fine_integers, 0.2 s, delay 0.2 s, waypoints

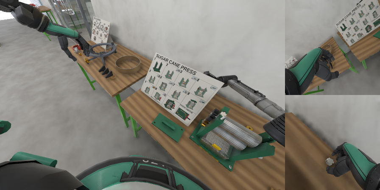R 674 -353 36, 6 19 -98, 95 -32 0, 28, tips 15 17 124, 15 76 126, 6 44 74, -10 40 66, -21 39 59. L 462 374 350, 0 -1 -100, -81 59 0, 42, tips 15 -19 125, 21 -76 125, 4 -75 125, -12 -76 122, -27 -78 109. Base. Head 10 48. Camera 95 14 573, 63 12 -77, 17 -98 -1
67443,-35258,3571,-24474,-17591,-2369,2763,1500,1718,12438,1503,7595,12562,602,4367,7408,-976,3984,6605,-2108,3940,5915,46201,37450,35026,14249,-27925,112,4189,1538,-1863,12459,2116,-7556,12534,419,-7547,12526,-1231,-7618,12163,-2734,-7804,10930,0,0,0,1743,8392

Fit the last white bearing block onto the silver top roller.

67465,-35257,2933,-24489,-17608,-2402,2756,1512,1709,12438,1494,7595,12559,576,4377,7328,-978,3984,6608,-2175,3947,5863,46172,37386,35064,14249,-27926,115,4225,1609,-1799,12499,2065,-7556,12537,416,-7542,12529,-1233,-7602,12160,-2732,-7823,10933,4,-1,-1,1737,8385
